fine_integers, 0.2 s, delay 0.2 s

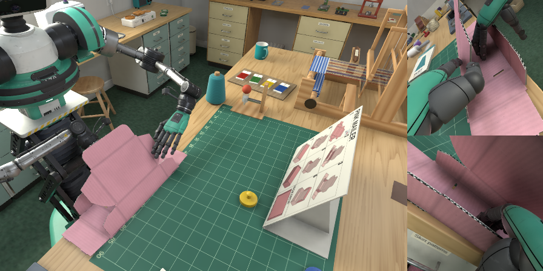R 376 -12 881, 24 1 -97, 97 5 24, 96, tips 15 -12 123, 22 106 124, 4 107 125, -12 107 121, -28 104 103. L 461 168 937, 1 -14 -99, -6 99 -14, 45, tips 53 -88 75, 25 -143 97, 4 -153 102, -17 -145 97, -40 -122 87. Base. Camera 949 -414 1615, -39 66 -64, 85 53 3
37640,-1239,88145,20451,21441,2598,9600,1494,-1216,12301,2150,10616,12396,407,10669,12504,-1210,10715,12122,-2771,10385,10250,46052,16757,93678,-1020,31223,-2267,4509,5308,-8822,7450,2460,-14346,9709,430,-15316,10230,-1726,-14517,9719,-3965,-12206,8659,0,0,0

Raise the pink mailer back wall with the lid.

37248,-1176,86730,20665,21951,1948,8870,1507,-1183,12281,2157,10620,12394,703,8618,12738,-1207,10734,12117,-2766,10404,10241,45525,16799,93355,-1169,32421,-2431,4557,5248,-8804,7397,2680,-14359,9694,445,-15267,10276,-1727,-14529,9705,-3991,-12280,8522,-5,9,1
